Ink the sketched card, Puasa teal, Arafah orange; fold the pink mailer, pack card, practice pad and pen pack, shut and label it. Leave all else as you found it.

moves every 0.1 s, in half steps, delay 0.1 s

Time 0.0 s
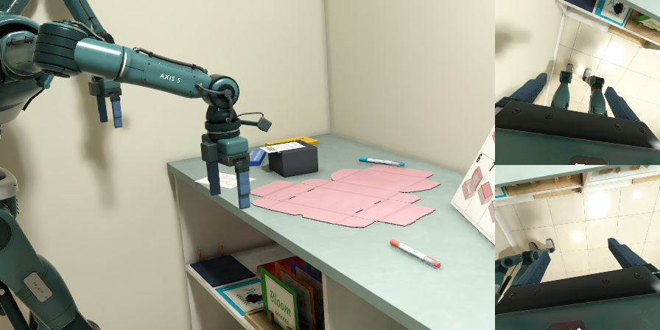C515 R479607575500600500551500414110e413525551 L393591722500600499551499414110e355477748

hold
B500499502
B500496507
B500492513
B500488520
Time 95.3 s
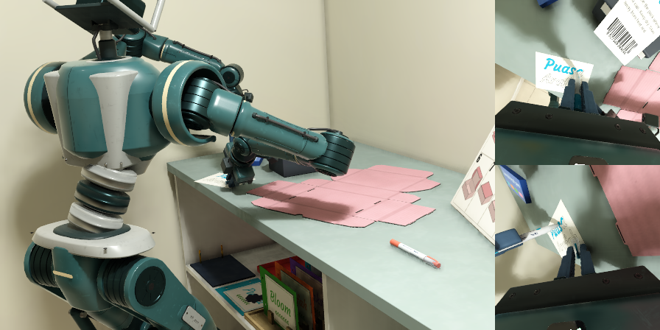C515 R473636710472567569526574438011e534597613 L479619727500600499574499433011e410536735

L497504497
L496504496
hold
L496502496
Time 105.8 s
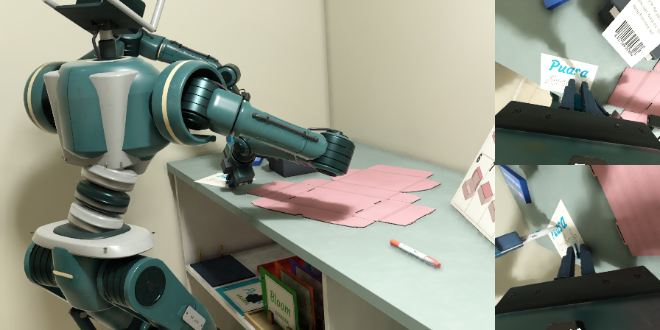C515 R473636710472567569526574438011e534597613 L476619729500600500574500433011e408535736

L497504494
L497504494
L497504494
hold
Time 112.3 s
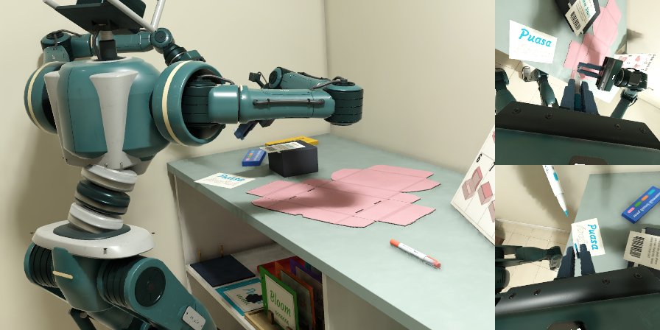C515 R480602710442570542561502579011e541569619 L463579725558572460559430460011e356539746

R490486507
L501500499
R500500500500500500500
hold
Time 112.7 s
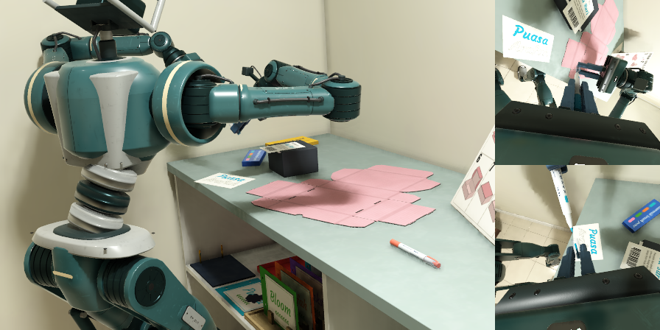C515 R478599712442570541557499582011e541569621 L463580724559570459558429460011e356539746

hold
L501502499
L503504497
L506506497
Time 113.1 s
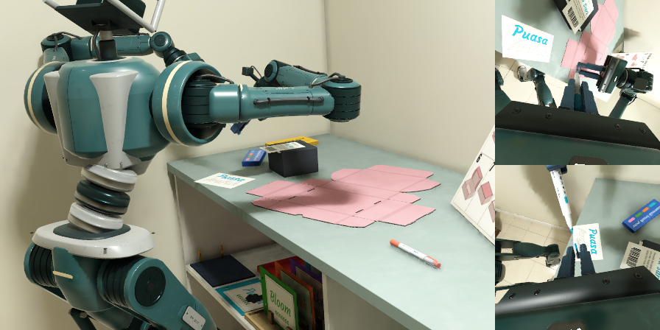C515 R478599712442571541557499582011e541569621 L463580723559570460558429460011e356539746

L507508496
L510510496
L509510495
L509510495
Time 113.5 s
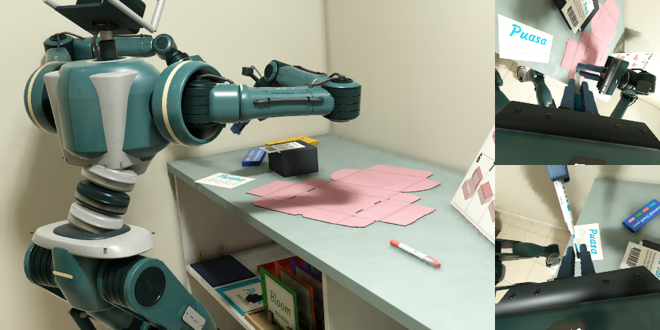C515 R478599712442571541557499582011e541569621 L465582722558570459558429460011e358540746

L509510495
L509510495
L509510495
L506508494
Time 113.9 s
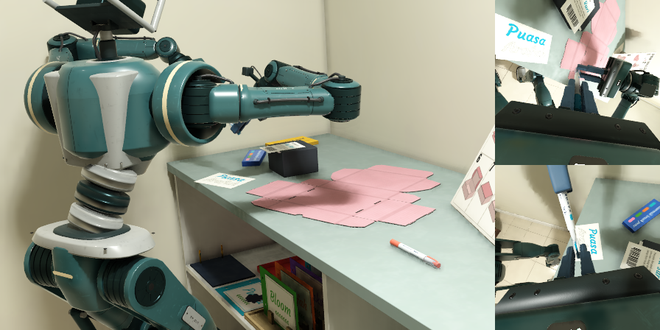C515 R478599712442571541557499582011e541569621 L467585721558570459558429460011e360540747

L503506497
L503504497
L504504499
L504504499
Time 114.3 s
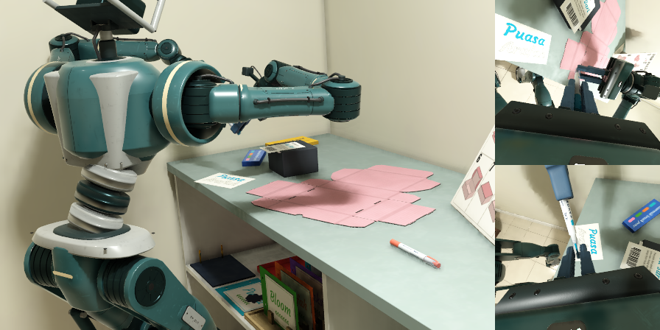C515 R478599712442571541557499582011e541569621 L468586721558570460558429460011e361540747

L503504497
L504504496
L504504496
L503504497
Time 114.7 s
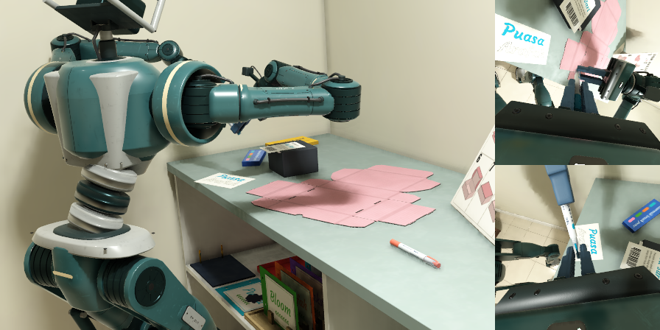C515 R478599712442571541557499582011e541569621 L469587720558570460558429460011e362540747

L503504497
L503504497
hold
L501502499
hold
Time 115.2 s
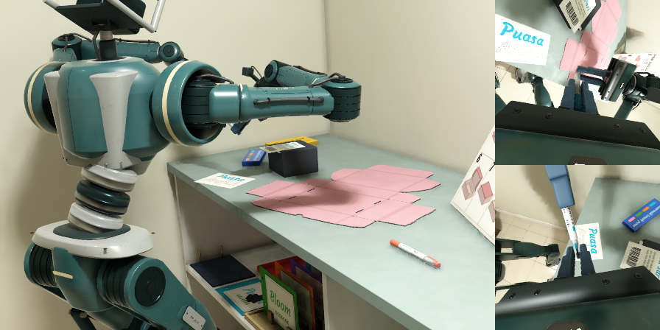C515 R478599712442571541557499582011e541569621 L469587720558570460558429460011e363541747

hold
L503502497
L503504497
L506504497
L506506497
L504506496
L504506496
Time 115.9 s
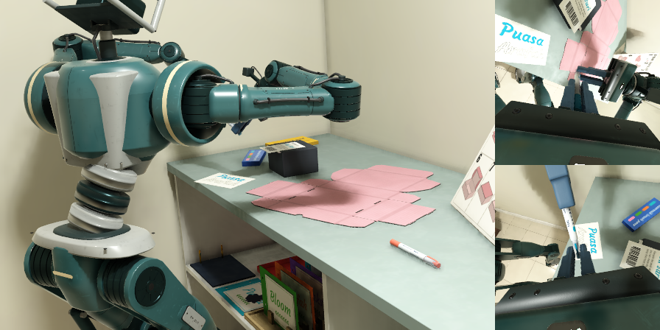C515 R479600711442571540557499582011e541569620 L470588719558570459558429460011e363541747

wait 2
L503504497
L500502497
L499500499
L499500499
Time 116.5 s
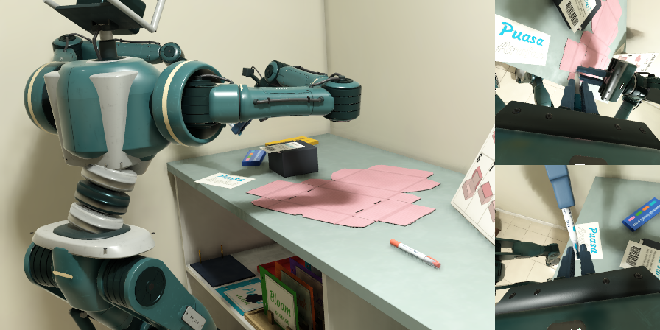C515 R479600711442571540557499582011e541569621 L470588719559570460558429460011e363541747

L499498499
L497496500
L496496501
L497496503
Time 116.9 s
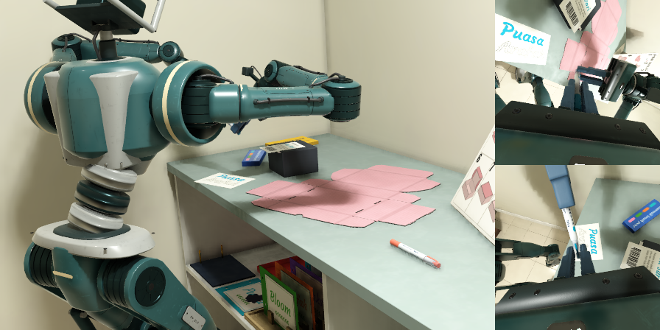C515 R478599712442570541557499582011e541569621 L469587720559570460558429460011e362541747

L497496503
L497496503e494494497
Le494492497
hold
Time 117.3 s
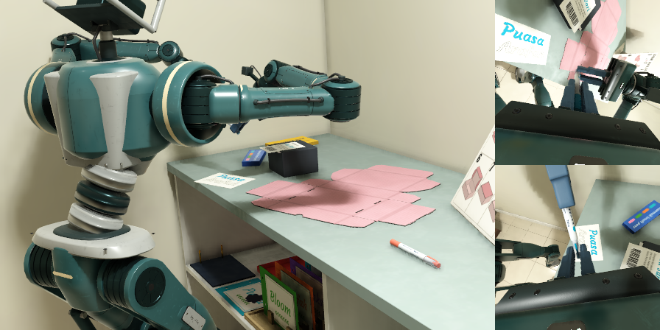C515 R478599712442570541557499582011e541569621 L469587720559570460558429460011e362540747

L497496503
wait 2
L500500500
L500500500500500500520
L500500500
hold
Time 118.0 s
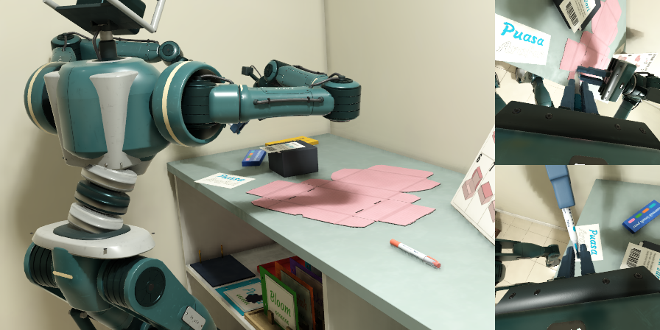C515 R478599712442570541557499582011e541569621 L469587720559570460558429460019e362540747

hold
hold
hold
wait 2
L494492506
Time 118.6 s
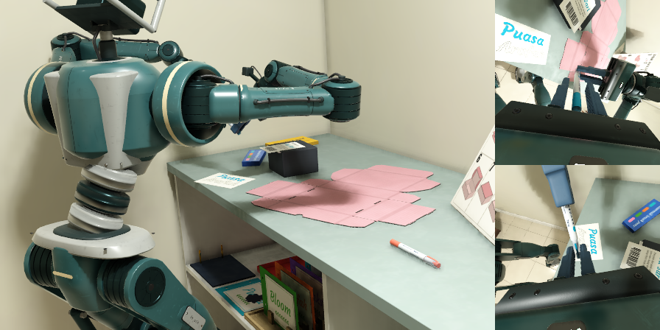C515 R478599712442571541557499582011e541569621 L469587720559570460558429460031e362540747

L487484510
L478474515
L471468519
L470464520
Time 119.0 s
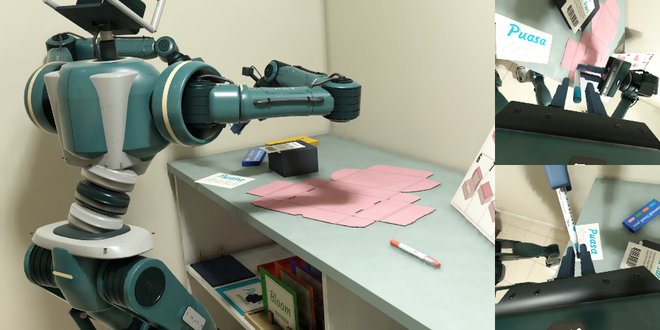C515 R478599712442571541557499582011e541569621 L465583722559570460558429460031e359540746

L470464520
L470462520
L470464520
L477472516
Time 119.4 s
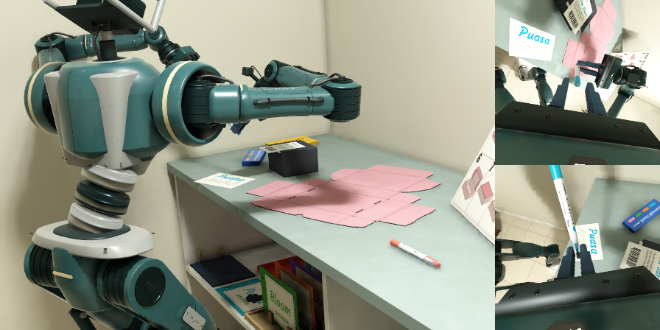C515 R478599712442571541557499582011e541569621 L458574727559570460558429460031e350540744

L484480510e486492494
L493490504
hold
hold
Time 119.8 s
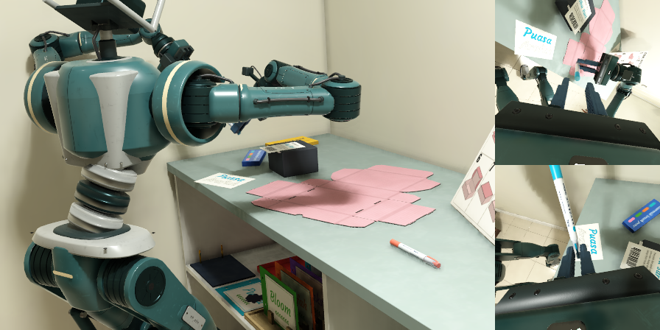C515 R478599712442571541557499582011e541569621 L456571729559570460558429460031e349539744

hold
L500500500
hold
R501500499 B500500502
R503500497500502500500 B500500503
R504500496 B500500504
R507500496500502500500 B499499505
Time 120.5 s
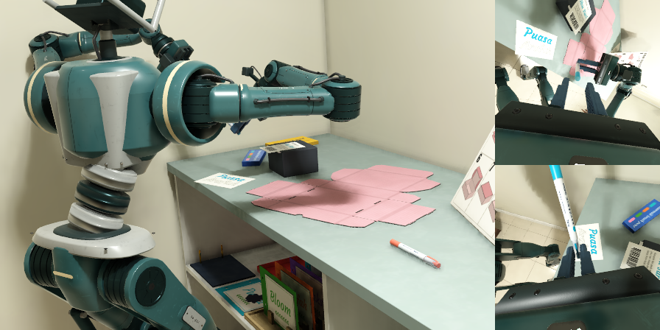C515 R478599712442571541557499582011e541569621 L455571729559570460558429461031e348539743

R507500496500502500500 B499499506
R507500496500502500500 B499499507
R509500495500504500500 B500499508
R510500493500504500500 B499499509
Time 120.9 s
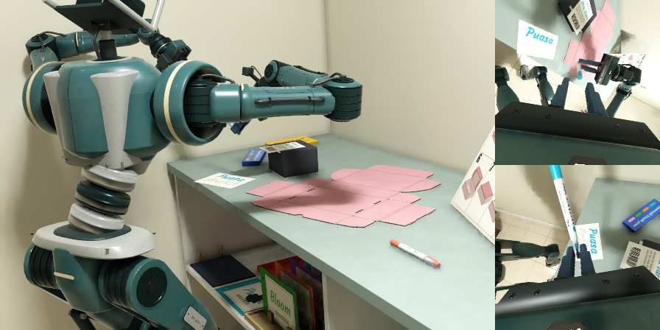C515 R478599712442571541557499582011e542569621 L453571729560570461559429462031e346539741

R512500492500504500500 B499499510
R512500492500504500500 B499499511
R513500493500504500500 B499499512
R514500492500506500500 B499499513
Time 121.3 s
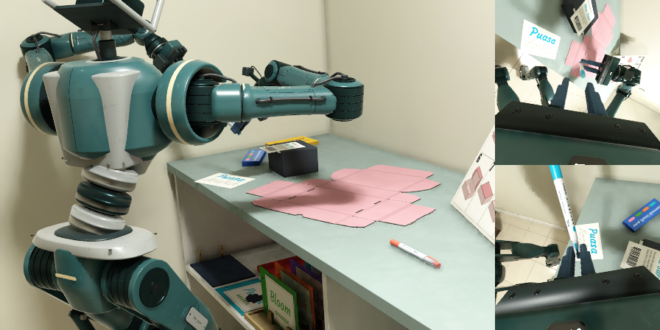C515 R479599711442571541557499582011e543569621 L450571730561570463560429464031e342539738

R514500489500506500500 B499499514
R517500489500506500500 B499499515
R517500489500506500500 B498499516
R517500489500506500500 B498498516
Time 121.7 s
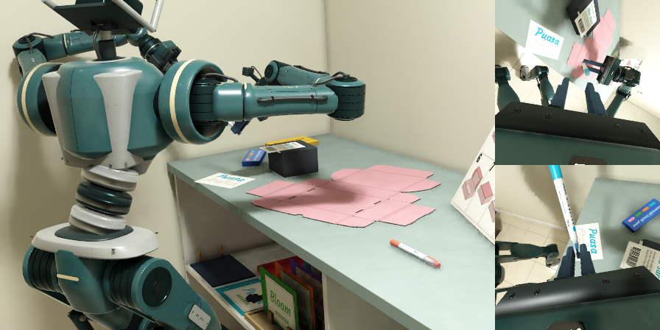C515 R479599712442571541557499582011e544568622 L446571731562570466562429467031e337539734

R519500488500506500500 B499498517
R520500486500508500500 B499498518
R520500486500508500500 B498498519
R520500486500508500500 B498498520
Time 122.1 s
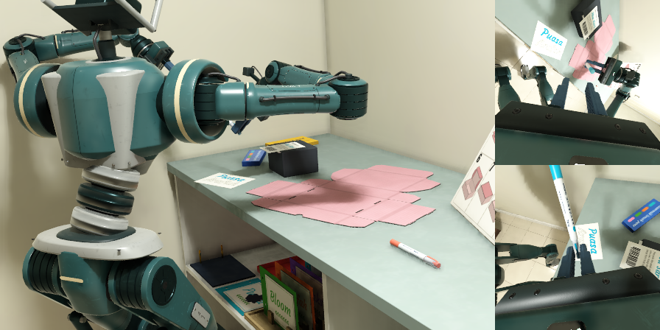C515 R479599712442571541557499582011e546568622 L441571732564570469563429470031e332539729

R522500485500508500500 B498498520
R523500486500508500500 B498498521
R523500484500508500500 B498498521
R522500482500508500500 B498498522
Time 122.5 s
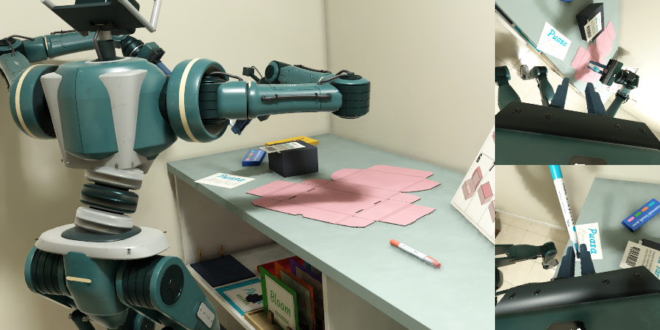C515 R479599712442570541557499582011e547567623 L434571732566570473565429474031e326539723

R523500484500510500500 B498498522
R524500485500510500500 B498498523
R526500484500508500500 B498498523
R526500484500508500500 B498498524
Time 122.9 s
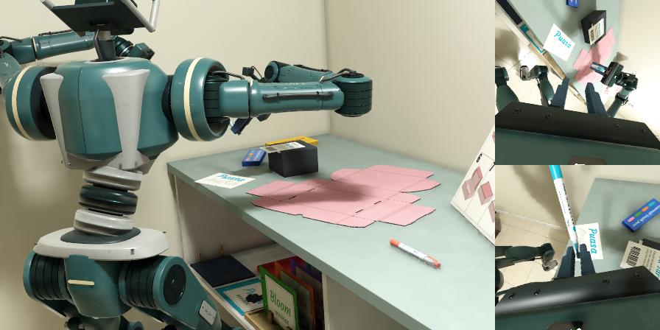C515 R479599711442570541557499582011e548567624 L427571732568570478567429479031e320539715

R524500482500510500500 B498498524
R524500482500510500500 B498498524
R527500482500510500500 B498498524
R527500482500510500500 B498497524
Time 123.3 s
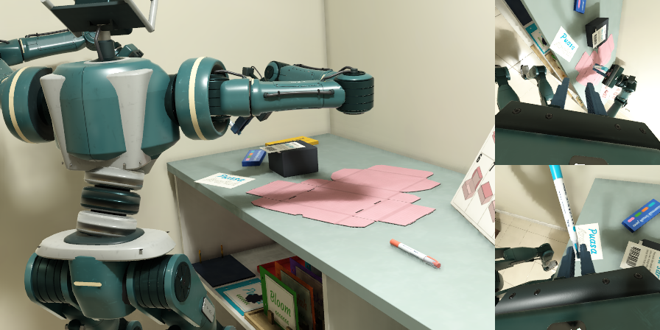C515 R479599711442570541557499582011e549565624 L420571732569570483568429484031e314539707

R526500484500510500500 B498497525
R527500482500510500500 B498498525
R526500481499510499500 B498498525
R524500482499510499500 B498498524
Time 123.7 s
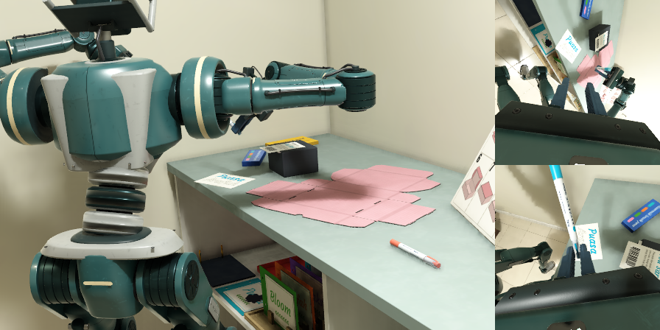C515 R479599712442570542557499582011e550564625 L413571731570570488569429489031e309539698

R526500484499510501500 B498498524
R527500482499510501500 B498498525
R526500481500508500500 B498497525
R524500482501508499500 B498497524
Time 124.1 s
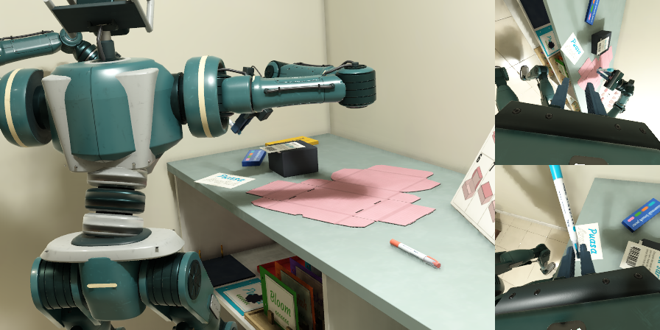C515 R479599712442571541557500582011e550562625 L405571730571570494570429494031e304539689

R526500484500510500500 B498498523
R526500484500510500500 B498498524
R523500484500508500500 B498498524
R523500484500508500500e497500465 B498498522
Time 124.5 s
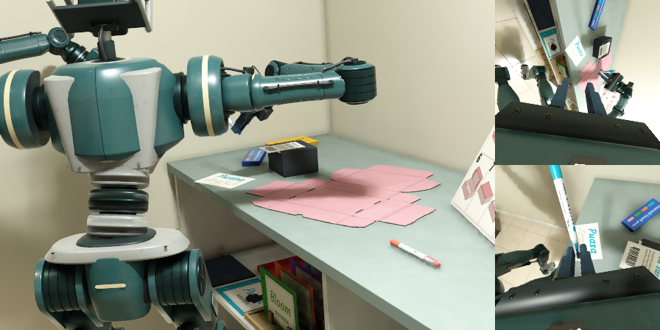C515 R479599712442571541557499582011e550560625 L398571728571570499570429499031e301539680

R524500485500510500500 B498498522
R524500485500510500500 B498498522
R523502484500508500500 B498498521
R522500485500508500500 B498498520
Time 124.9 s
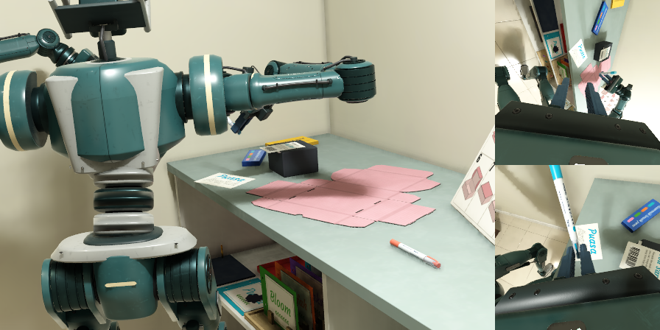C515 R479599712442571541557499582011e550559625 L392571725571570504570429504031e298539671

R520500486500508500500 B498498520
R520500486500508500500 B498498520
R520500486500508500500 B498498519
R520500486500506500500 B499498518
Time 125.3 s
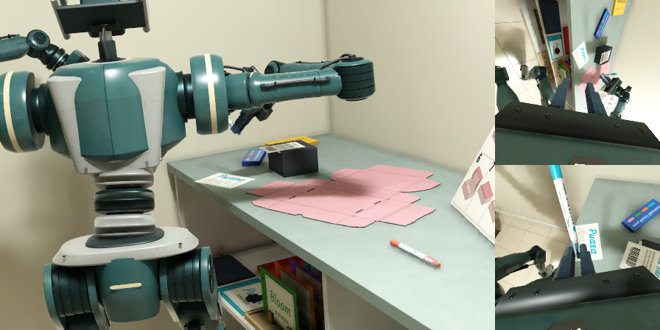C515 R479599712442571541557499582011e549558624 L386571723571570508570429508031e296539663

R519500488500506500500 B499499517
R517500489500506500500 B499499516
R514500489500506500500 B498499515
R516500490500506500500 B498498514
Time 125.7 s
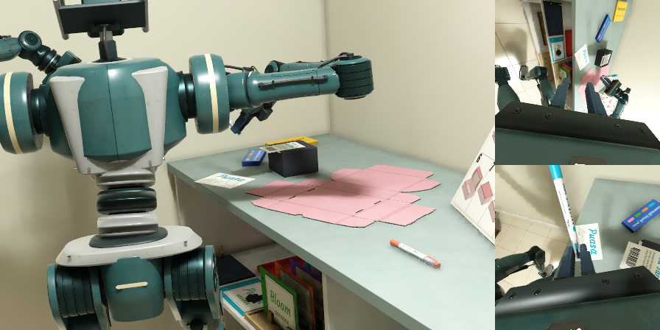C515 R478599712442570541557499582011e548557624 L382571721570570512569429512031e295539656

R514500492500506500500 B499498513
R514500492 B499499513
R512500492500504500500 B499499512
R512500492500506500500 B499499511
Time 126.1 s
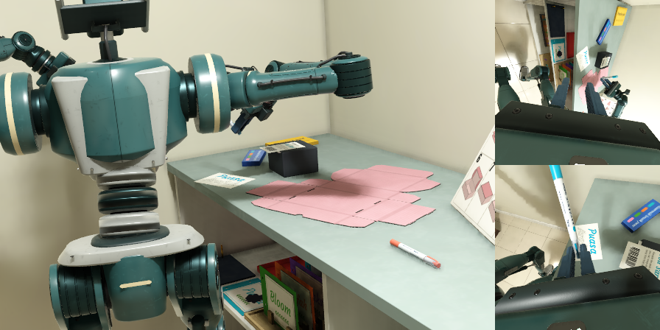C515 R479599712442570541557499582011e548557623 L378571719570570515569429515031e294539651

R510500493 B499499509
R509500495500502500500 B499499508
R509500495500504500500 B500499508
R507500496 B500500507
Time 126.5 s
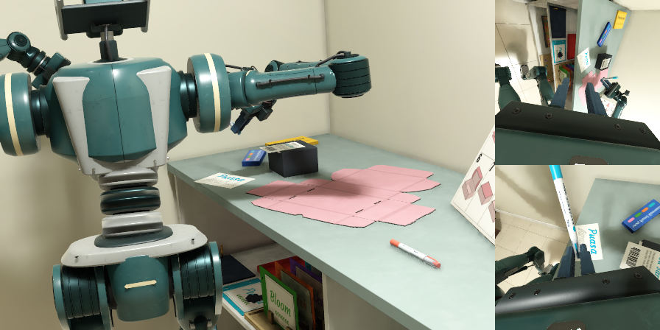C515 R479599712442570541557499582011e547556623 L376571717569570517568429517031e294539647

R506500497 B499500505
R506500497500502500500 B499500504
B500499504
R501500499
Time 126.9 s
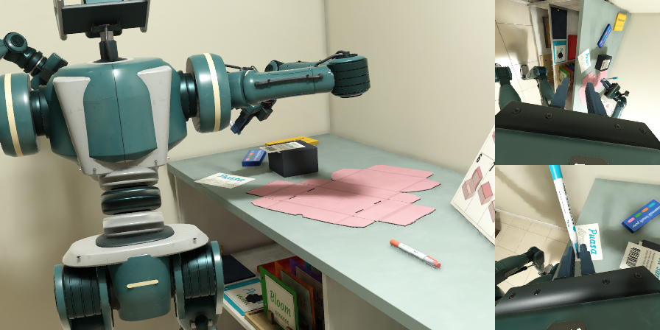C515 R479599712442570541557499582011e546556623 L375571716569570518568429518031e293539645

hold
hold
hold
hold
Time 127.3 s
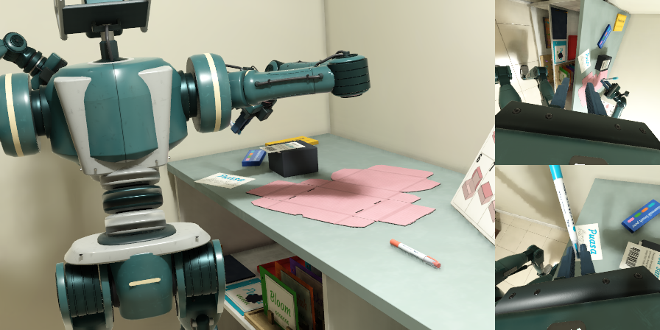C515 R479599712442570541557499582011e547556623 L374571716569570518568429518031e293539645

R517500498497500497500
R538502497496502493500
R557504496493504490500
R571506493490504487500
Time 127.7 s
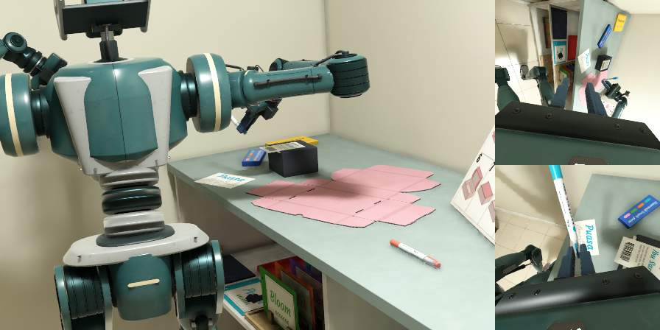C515 R486600711446574540558499581011e546556620 L374571716569570518568429518031e293539645

R578506492490504484500
R579506493489504483500
R579504493489504483500
R581504492490504484500
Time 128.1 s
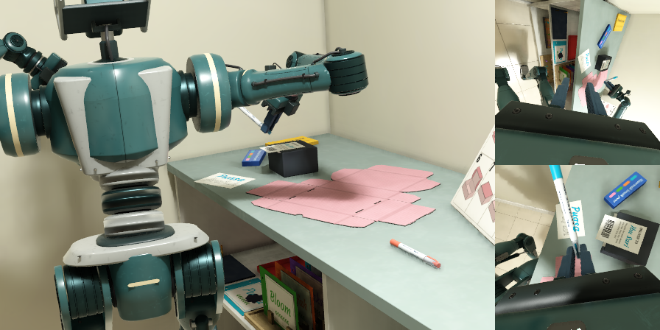C515 R503601710456583535560498580011e544553617 L374571716569570518568429518031e293539645

R581504489489504486500
R578502489489504486500e499494499
R579502491490504484500e499494501
R579502491489504483500e500490503
